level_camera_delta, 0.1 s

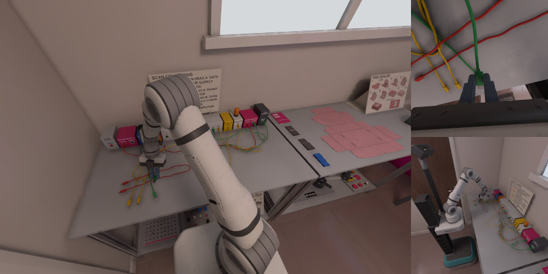R -249 649 386, -2 94 -35, 100 0 -5, 14. Base. Camera 727, 0 70 72, 100 0 0

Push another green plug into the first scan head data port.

R484493517500531500486
